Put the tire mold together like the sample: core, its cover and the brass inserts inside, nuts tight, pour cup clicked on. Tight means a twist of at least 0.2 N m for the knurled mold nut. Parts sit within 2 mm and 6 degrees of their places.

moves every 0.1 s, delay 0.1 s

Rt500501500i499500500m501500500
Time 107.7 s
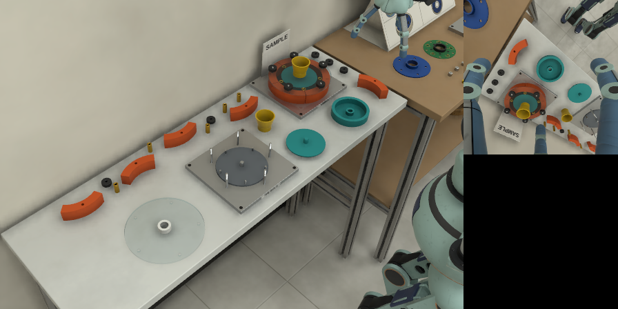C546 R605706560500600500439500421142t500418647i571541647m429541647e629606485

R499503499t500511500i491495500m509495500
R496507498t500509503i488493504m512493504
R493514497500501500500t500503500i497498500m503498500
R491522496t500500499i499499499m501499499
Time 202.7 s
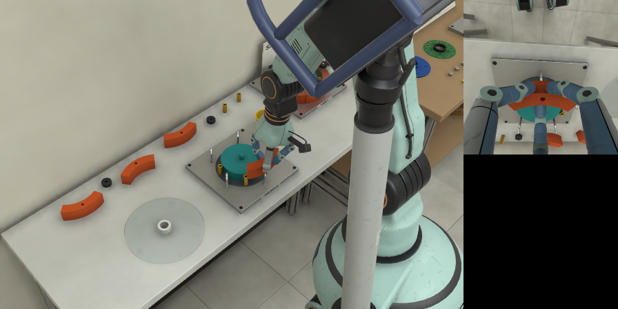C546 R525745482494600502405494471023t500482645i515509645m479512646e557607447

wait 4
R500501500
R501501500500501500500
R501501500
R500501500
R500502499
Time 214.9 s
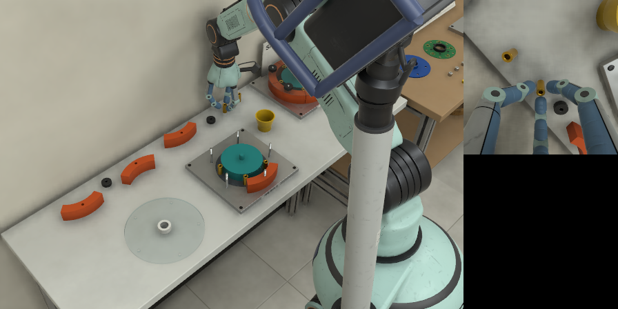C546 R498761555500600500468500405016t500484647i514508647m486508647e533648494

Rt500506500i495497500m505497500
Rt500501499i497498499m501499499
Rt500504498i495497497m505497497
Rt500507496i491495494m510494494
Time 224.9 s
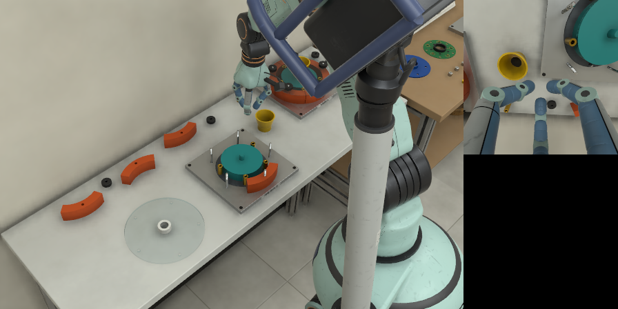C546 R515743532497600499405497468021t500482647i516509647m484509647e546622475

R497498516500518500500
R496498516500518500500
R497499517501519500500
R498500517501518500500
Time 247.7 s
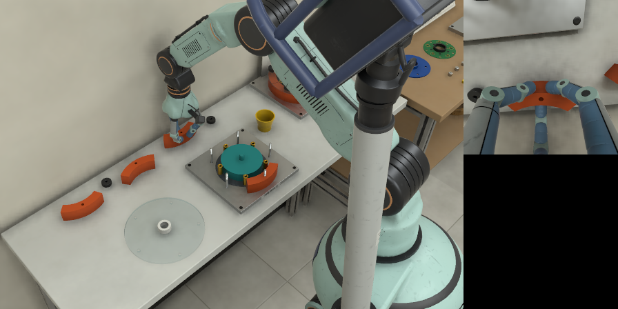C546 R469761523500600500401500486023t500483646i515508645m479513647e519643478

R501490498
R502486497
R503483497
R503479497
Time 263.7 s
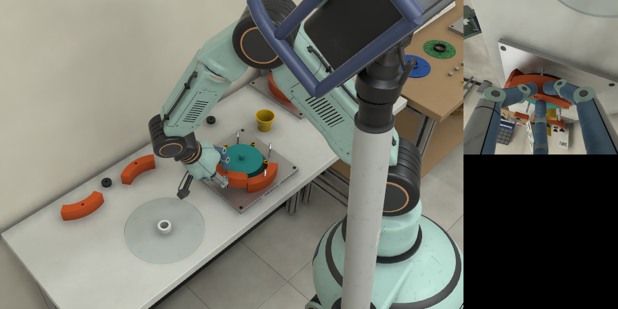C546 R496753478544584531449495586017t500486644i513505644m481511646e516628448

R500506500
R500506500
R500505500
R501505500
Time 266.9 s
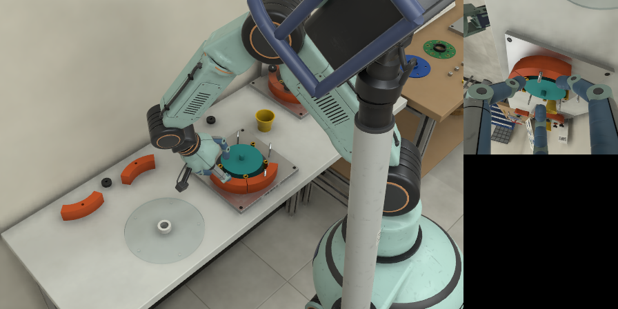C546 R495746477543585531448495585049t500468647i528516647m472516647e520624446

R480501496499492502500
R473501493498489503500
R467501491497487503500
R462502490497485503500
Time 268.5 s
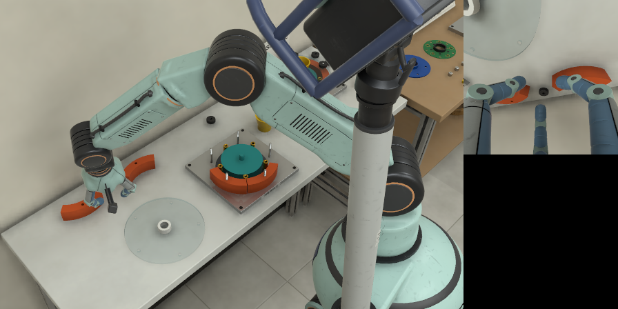C546 R428749461494595532401490512049t500468647i528516647m472516647e504640438

R469505493498487503500
R476505495498490503500
R482505498498493503500
R488505500499496502500
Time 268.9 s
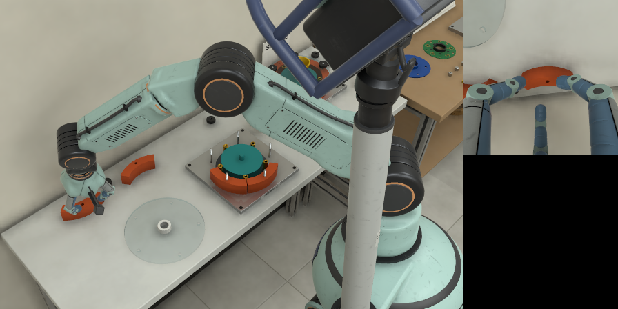C546 R415751458485595527401486495049t500468647i528516647m472516647e499646437

R493506500
R496506500500499500500
R498505501
R499504502
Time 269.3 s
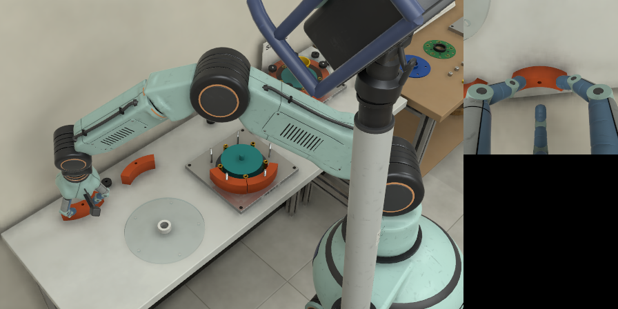C546 R412753458484595526401485492049t500468647i528516647m472516647e497649438

hold
hold
R500500500
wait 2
R500502500
R500503501
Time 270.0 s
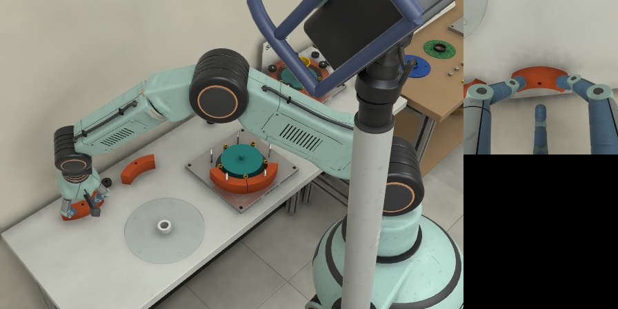C546 R412754459484595526401485492049t500468647i528516647m472516647e497650438

R500505501
R500507501
R501508501500499500500
R502508501
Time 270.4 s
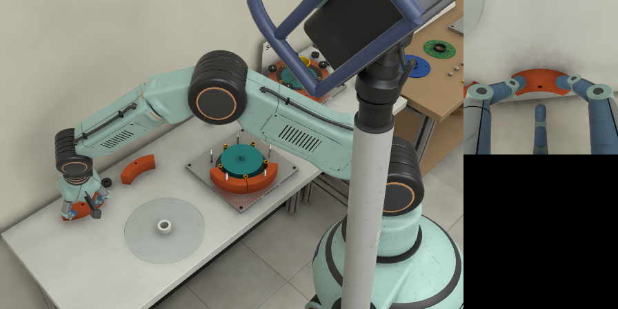C546 R412757459483595526401485492049t500468647i528516647m472516647e496651438

R501508501
R500508501
R500508501
R500507500
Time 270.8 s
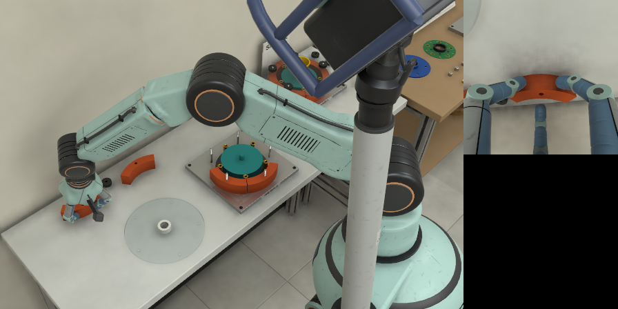C546 R413760460483595526401485492049t500468647i528516647m472516647e496652439

R500507499
R500506499
R500504499
R500502500
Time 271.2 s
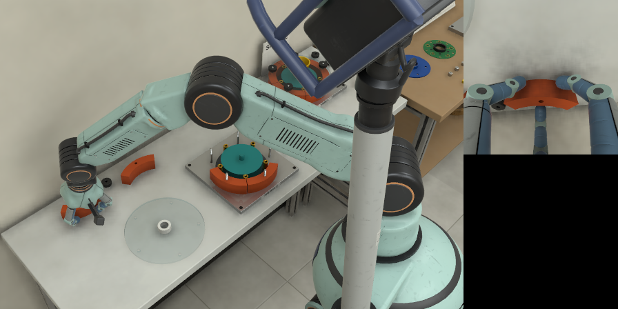C546 R413763459483595526401485492049t500468647i528516647m472516647e495654439

R500501500
hold
hold
Rt500507500i495497500m505497500
Rt500513500i490494500m511494500
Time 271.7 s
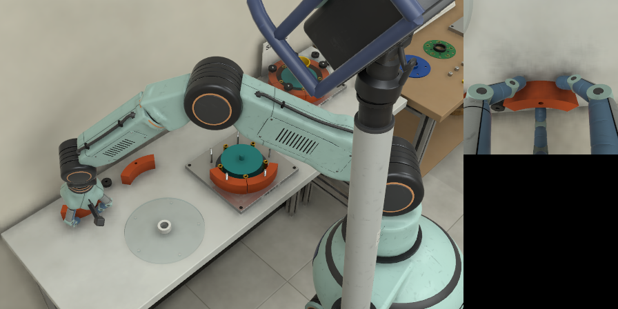C546 R413763459483595526401485492049t500468647i528516647m472516647e495654439

Rt500513500i490494500
Rt500506500i489494500m511494500
Rt500502499i498499499m503498499
Rt500506496i494498496m508494495
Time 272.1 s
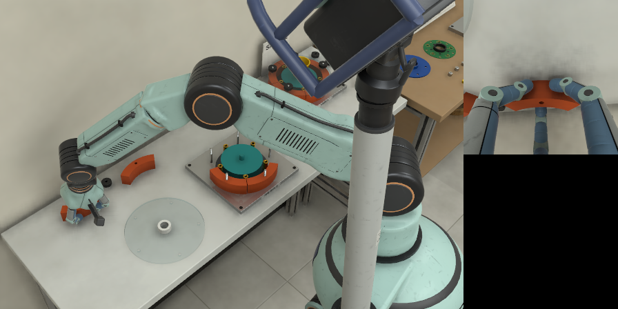C546 R413763459483595526401485492029t500479648i520511648m479512648e495654439

Rt500511495i489496494m513491492
Rt500511495i488495494m514491492
Rm514491493
Ri490498496m514490493
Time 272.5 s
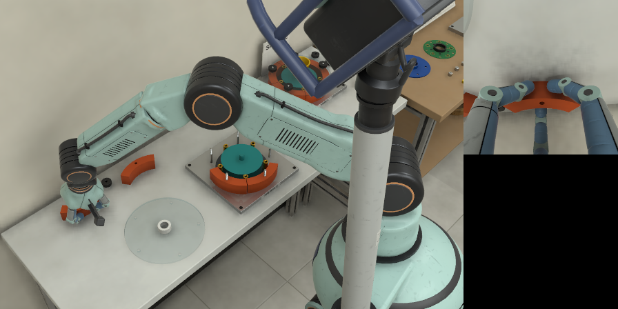C546 R413763459483595526401485492025t500481646i518508645m480512646e495654439

Rm513490493
Ri491500496
hold
hold
Ri491501497m512489493
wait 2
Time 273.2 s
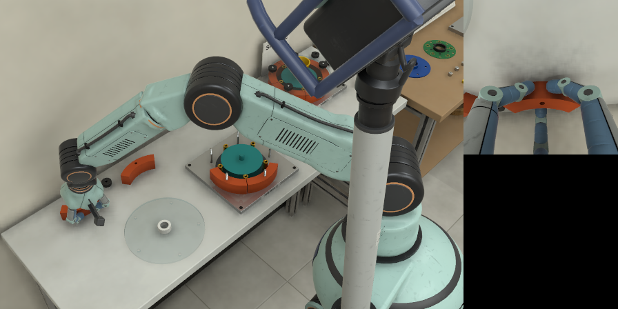C546 R413763459483595526401485492025t500481646i517508644m480512646e495654439

hold
R500499500
R500498501
R501496501i492502498m513489493
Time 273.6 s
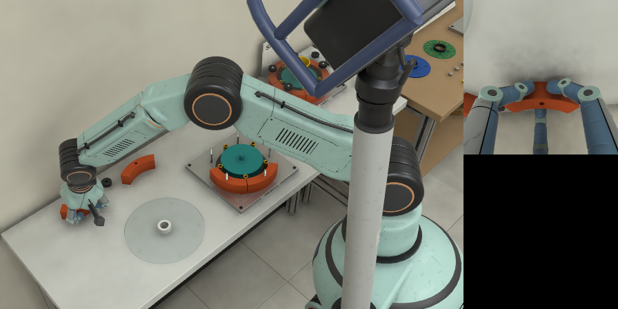C546 R413763459483595526401485492025t500481646i516509644m479512646e495654439

R502493501500501500500
R503490500500502500500
R504486501500504500500
R507481501499507501500
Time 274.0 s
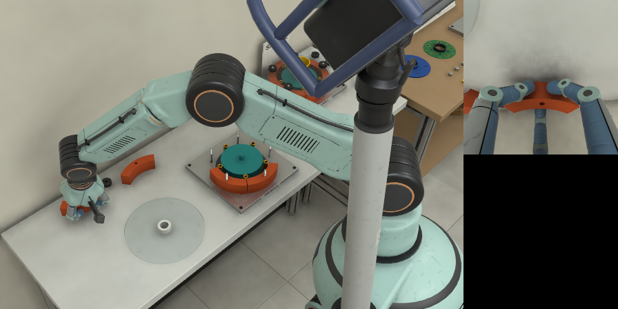C546 R413760460484595526401485493025t500481646i516509645m479512646e496652439

R511477500499510501500
R514475501500513500500
R516476502500516499500
R517479505499518500500
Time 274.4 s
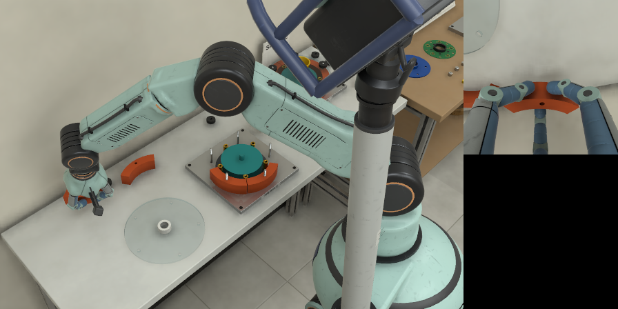C546 R418751460486595528402484507025t500482646i516509645m479512646e500645438

R519482507499518500500t499508496i494502498
R519486509499518500500
R519491509500518500500
R519495511500518500500
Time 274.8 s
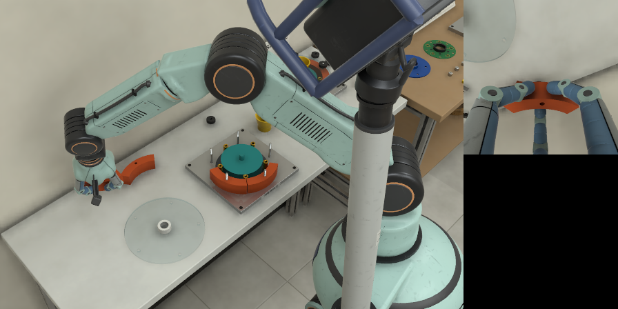C546 R426743463494595529407484533025t500482645i516510645m479512646e504639439

R520499512499518500500
R521499513499519500500
R521499514500519500500
R520499514500518500500t499507497i495503499m514488492
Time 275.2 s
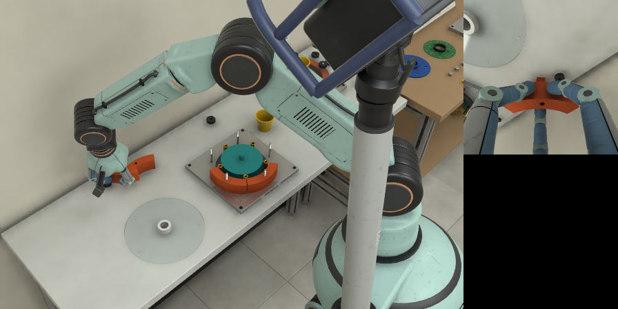C546 R435742468501596529420484557025t500482645i516510645m479512646e507636441

R520499514499518500500
R520499513499518500500
R520500512500518500500
R520500513500518500500
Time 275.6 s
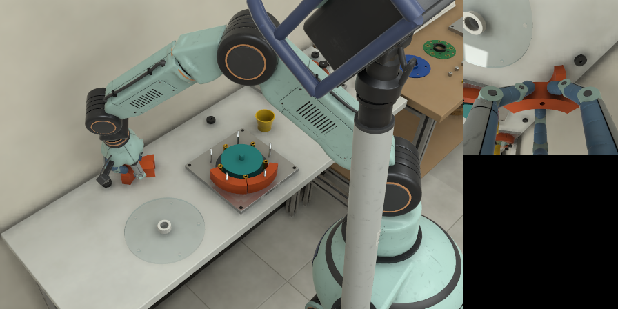C546 R444742474508596527439484577025t500482645i516510645m479511646e510634445

R519500513499518500500
R519500513499518500500
R520499513500518500500
R521499513500518500500
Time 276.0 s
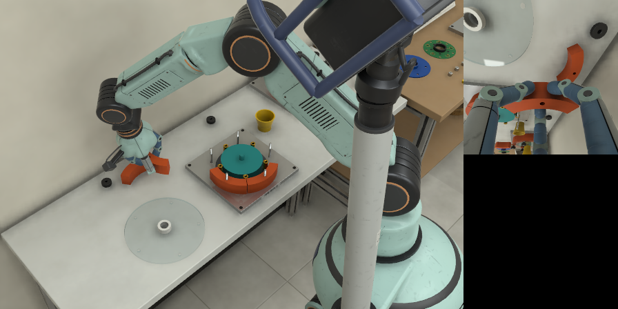C546 R453742479515596523462484591025t500482645i516510645m479511646e513632448

R521499513499518500500
R520499514499518501500
R519500514500518500500
R519500514500518500500
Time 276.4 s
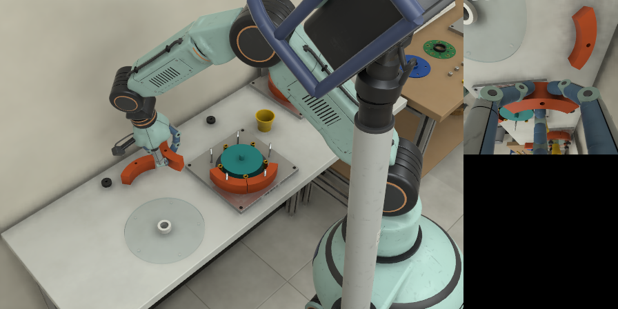C546 R462742485519597517488485598025t500482645i516510645m479511646e516630452

R520500513499518500500
R521500513499518500500
R520501513500518500500
R520500513500518500500
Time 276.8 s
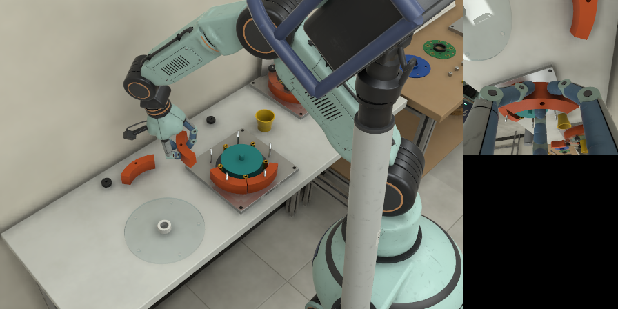C546 R471742491523597510515486598025t500482645i516510645m479511646e520628456

R521499514499518501500
R520499514499518501500
R519499514500517500500
R517501512500515500500
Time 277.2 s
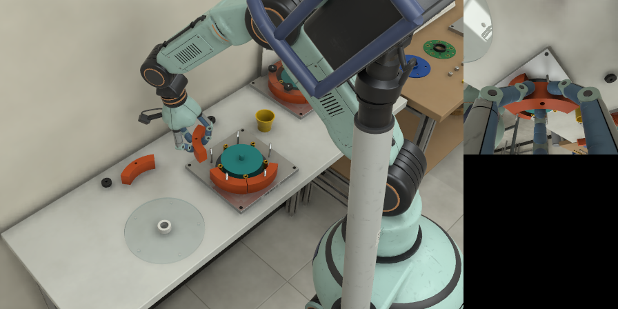C546 R479742496523597503542487590025t500482645i516510645m479511646e524627460

R515502510500513500500
R511503508500510500500t499507497i495502499m515489492
R508503506500507500500
R505504503500504500500
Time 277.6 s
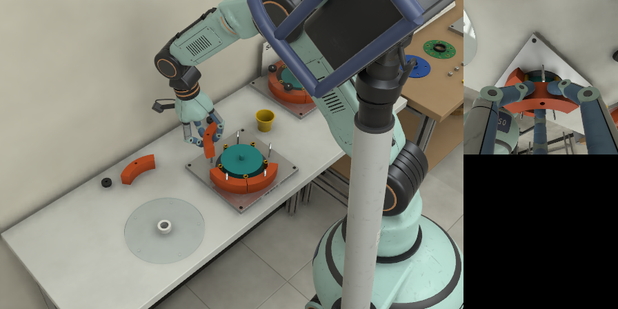C546 R486742501523597498559488580025t500482645i516510645m479511646e527626463

R503505501500502500500
R501504500
R500503500
R499502500
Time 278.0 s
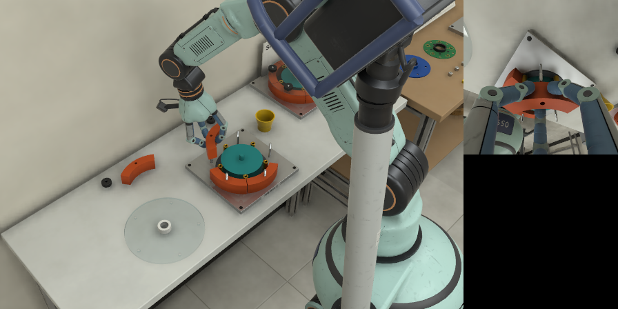C546 R487744502523597497562488578025t500482645i516510645m479511646e527627465

R500502499
hold
hold
hold
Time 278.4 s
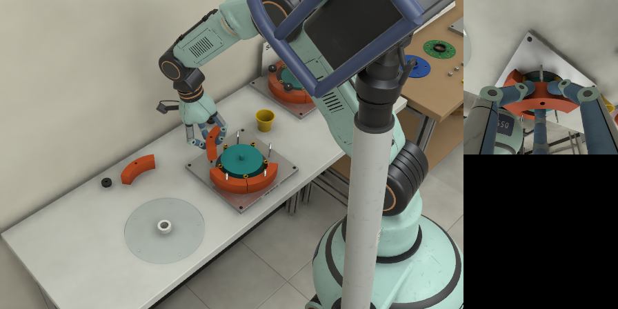C546 R488745501523597497562488578025t500482645i516510645m479511646e526627465

hold
R499500500
R499501499501499501500
R499502499502498502500
R500501499503497502500
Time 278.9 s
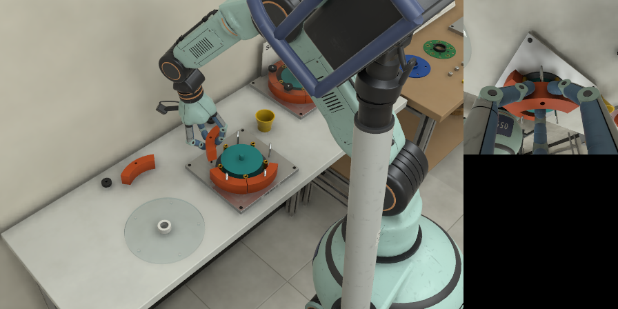C546 R487746501522597498561487578025t500482645i516510645m479511646e526627465

R500501499
R500501500502499501500
hold
hold
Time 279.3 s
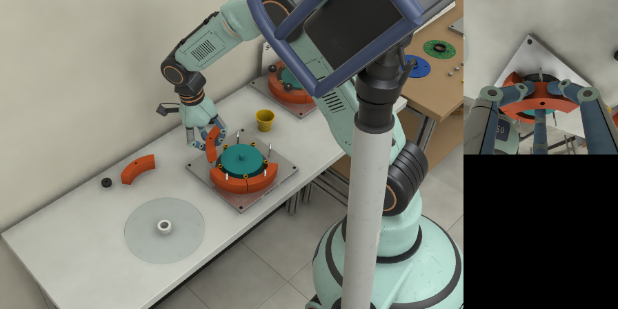C546 R487746501520598502559486579025t500482645i516510645m479511646e527626463

R500500500500499500500
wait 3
R501500500
R501501500
hold
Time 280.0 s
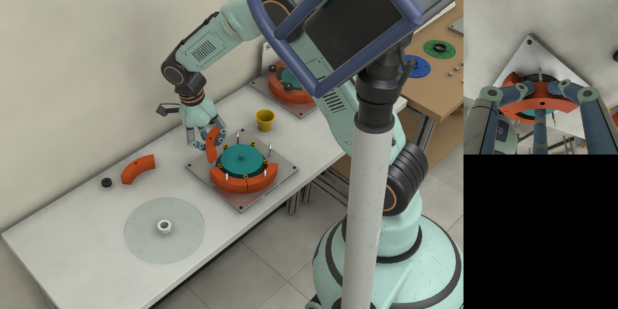C546 R487746501520598502559486580025t500482645i516510645m479511646e527626463

R500502500
R500503500
R500503500t499507497i494501498m516489491
R500504500
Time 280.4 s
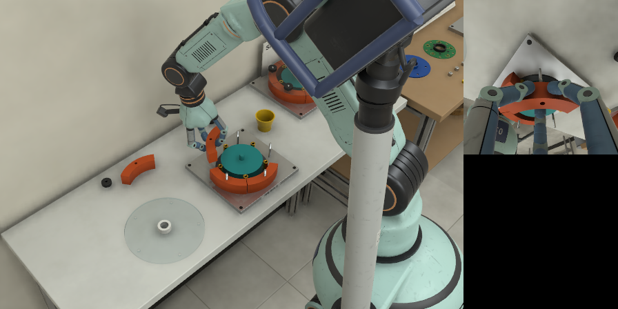C546 R487747501520598502559486580025t500482645i516510645m479511646e527626463

R500505500
R500505500
R500505500
R500505500
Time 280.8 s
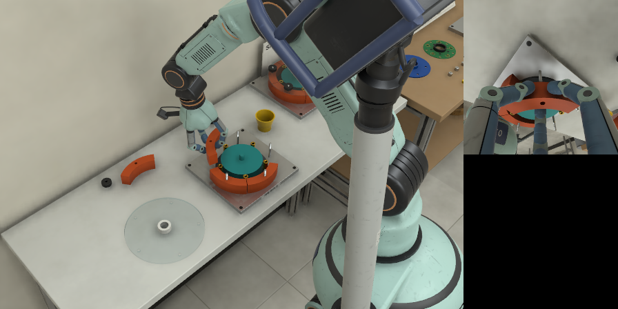C546 R487749501520598502559486580025t500482645i516510645m479511646e526627464

R501505501
R501505501
R500505500
R500506500
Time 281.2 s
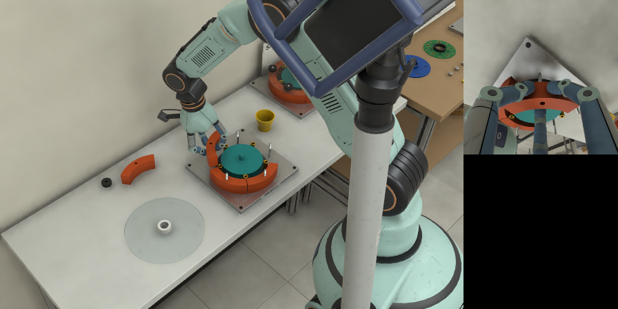C546 R487751501520598502559486580024t500482645i516510645m479511646e525628465

R500506500
R500499500
R500499500
hold
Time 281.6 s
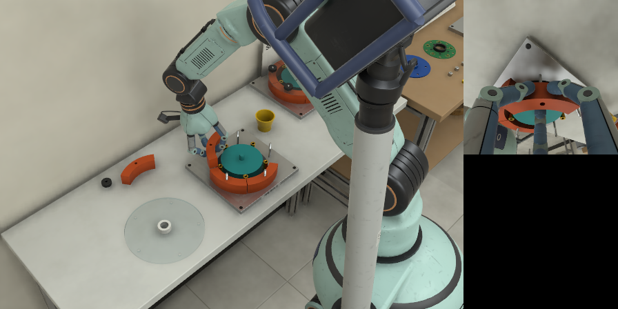C546 R487752501520598503559486580024t500482645i516510645m479511645e525629465

hold
hold
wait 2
R499500500500501502500
R499500500500502503500
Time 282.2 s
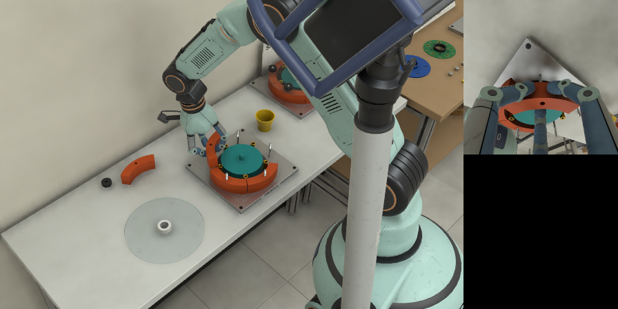C546 R487752501520598502559486580024t500482645i516510645m479511645e525629465

R500500500500502502500
R499500500500501502500
R499500500
R500501500
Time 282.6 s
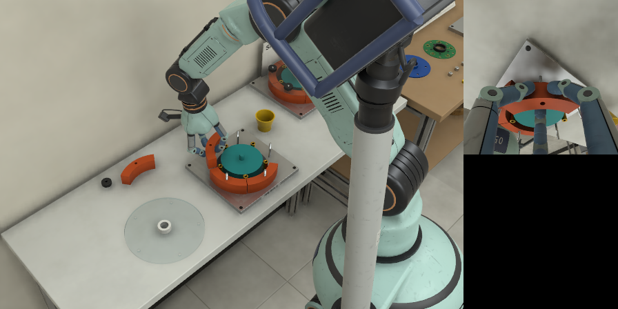C546 R487752501516599502561488578024t500482645i516510645m479511645e526628465

R500503500
R499504500
R500504500
R500505500
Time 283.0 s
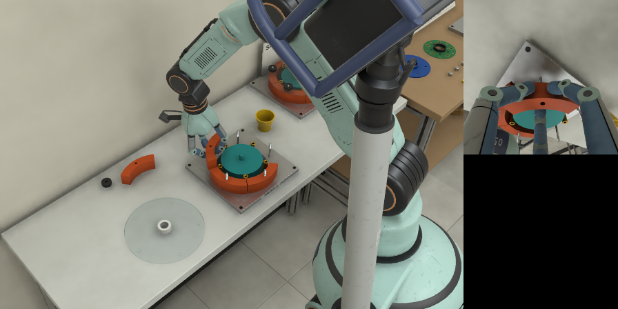C546 R487754501516599502561488578024t500482645i516510645m479511645e525628465

R499506499
R499506499
R499505499
R499505499
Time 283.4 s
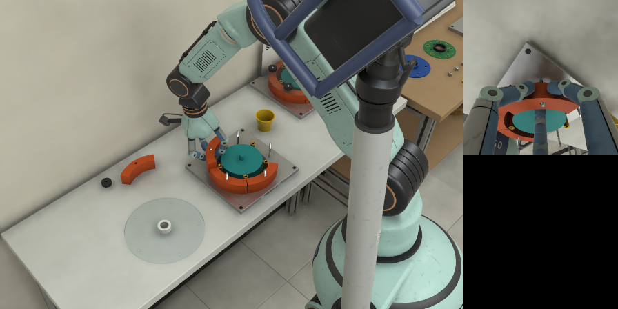C546 R487756501516599502561488578024t500482645i516510645m479511645e524630466

R499504500
R500503500
R500503500
hold
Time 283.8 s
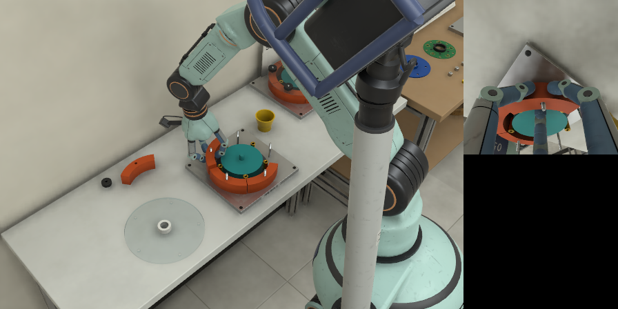C546 R487758501516599502561488578024t500482645i516510645m479512645e523630466

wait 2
R499501500
R499501500500499500500
R500502500500498500500
R499502500
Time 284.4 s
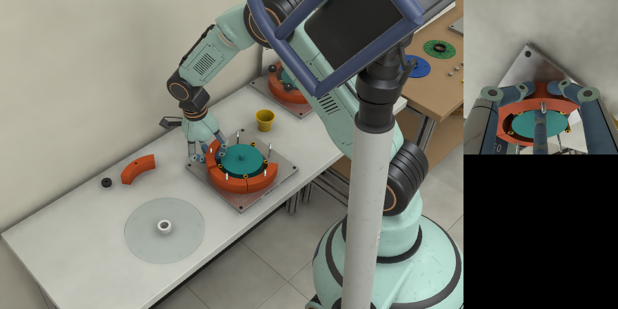C546 R487758501516599502561488579024t500482645i516510645m479512645e523631467

R499503501
R499503501
R499503500
R500500500
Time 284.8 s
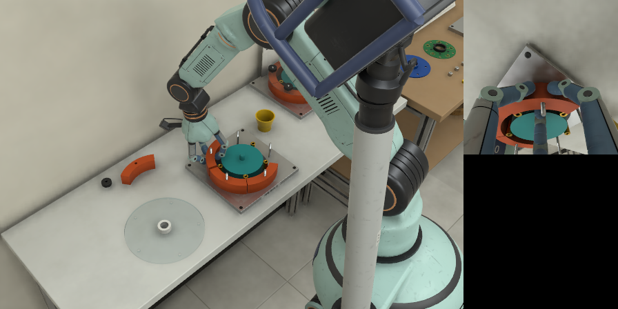C546 R487760501516599502560488579024t500482645i516510645m479512645e523632467

R499499500
hold
hold
hold
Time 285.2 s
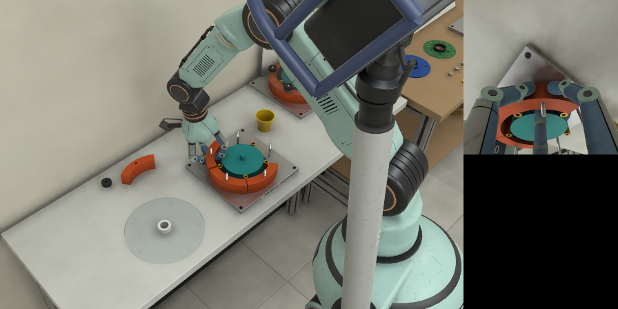C546 R487760501516599502560488579024t500482645i516511645m479512646e523632467

hold
Rt499505498m515490493
Rt500503499i497500499m508495497
R500498500t500499500i501500500m500500501
R500497499t500498500i502501500m498501500
R501496499t500496500i503502500m497501499
R500493500m498501499
R499490500i502502500
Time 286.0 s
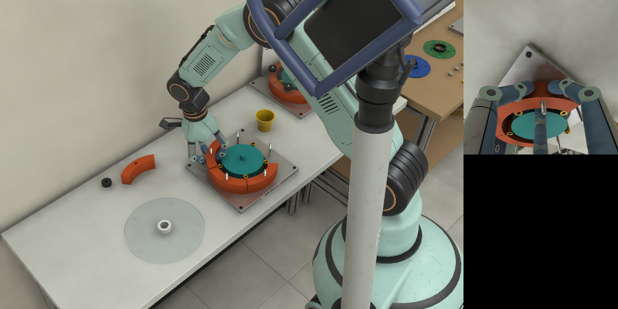C546 R487759501516599502560488579029t500480645i518511645m476513646e523631467

R499487500t500497500i502501500m501500500
R500484500t500496501i503501501m502499501
R500483500t500496501i503501501m502500501
R500484501i503501501
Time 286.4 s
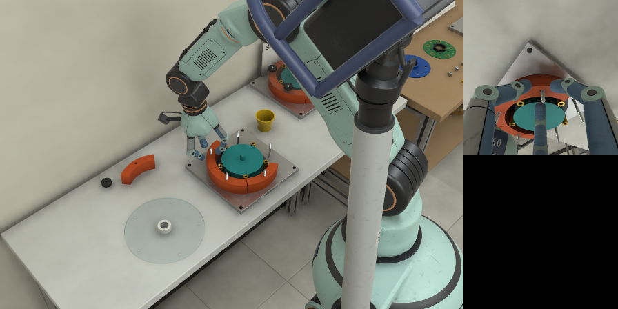C546 R487753501516599502560488579034t500476646i520513645m476513646e525628465

R500487501
R501491500t500499500
R500495499
hold
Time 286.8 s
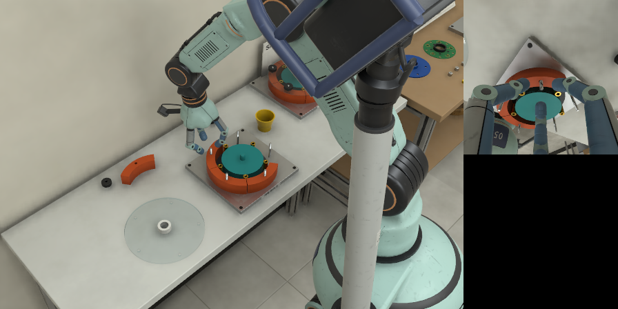C546 R487748501516599502560488579037t500474646i522514646m477513647e528625463

R500500500
hold
Rt500494500i506503500m495503500
R499500500500499500500
R497500499500497500500
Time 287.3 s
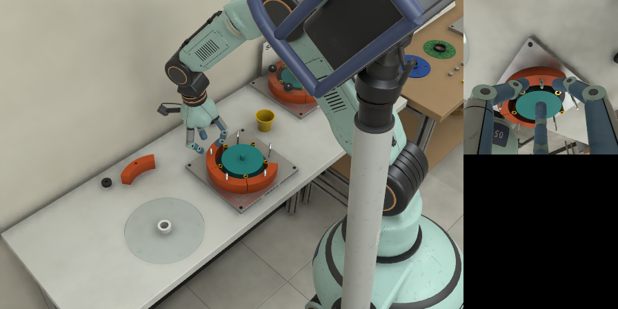C546 R487747501516599502560488579039t500472646i524514646m476514647e528625463

R494500498499494500500i502501500
R491500498499492501500
R487500498499489501500
R484500498499486501500
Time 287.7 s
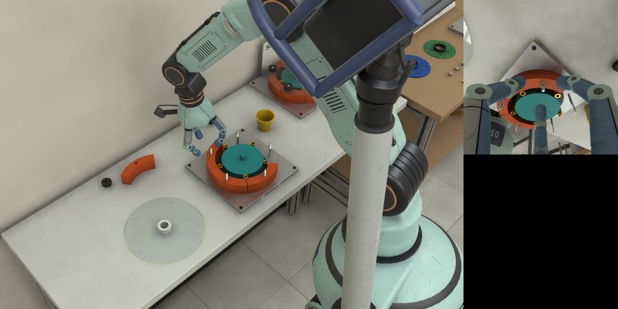C546 R484747500516599503553489584049t500467646i528517646m472516647e527626463

R482500497498484501500
R481499497498483502500
R480500497498482502500
R479501497499482502500
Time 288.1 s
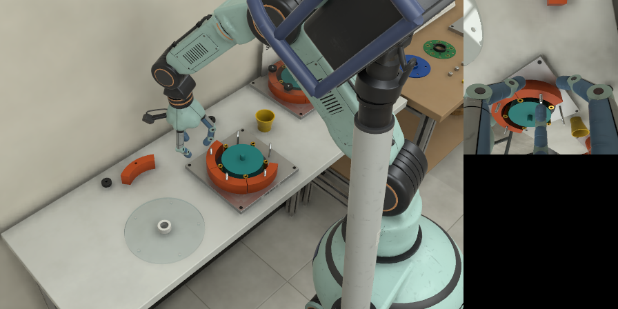C546 R477747499513599504533492594049t500467646i528517646m472516647e524627462

R480501497499483502500
R481500497498483502500
R480500498498482502500
R480501498498482501500
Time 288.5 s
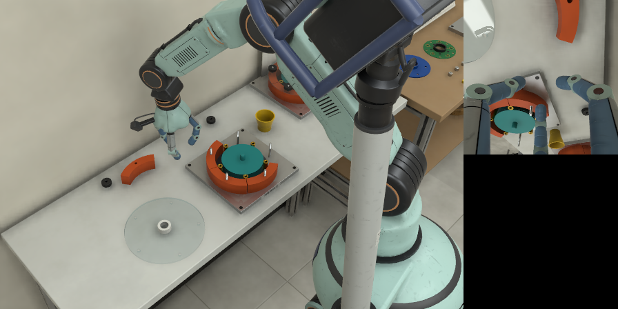C546 R468747498509599504507495600049t500467646i528517646m472516647e521630462

R480501497498483501500
R479499497498482502500
R480499497498482502500
R480500498499483502500
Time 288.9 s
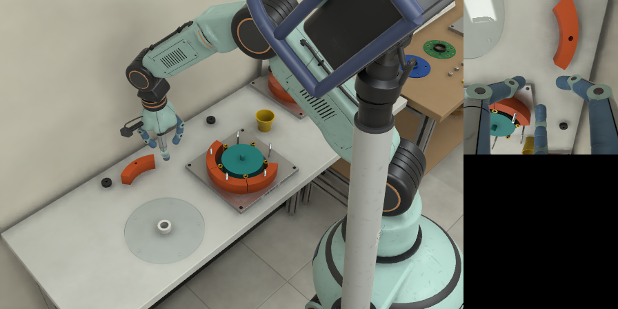C546 R459747497507600504480498598049t500467646i528517646m472516647e517634462

R480500498499483502500
R480501498498482502500
R480501499498482502500
R481501499498483502500
